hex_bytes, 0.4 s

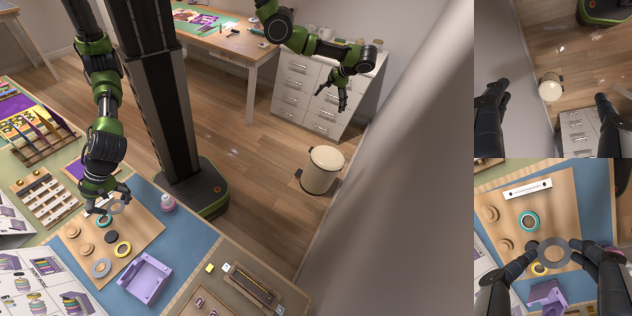R -375 650 342, -1 100 0, 73 1 68, 48, tips 0 -32 145, 12 32 147, -12 34 147. L 448 593 867, 0 100 0, -59 0 81, 126, tips 0 75 145, 12 -74 147, -12 -74 147. Base. Camera 761, 2 76 65, 100 -3 0

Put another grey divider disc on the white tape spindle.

6D7A8C7897F58016CDBC0800800800800800800800800800800800800800800800000800800800800800800800800800800800800
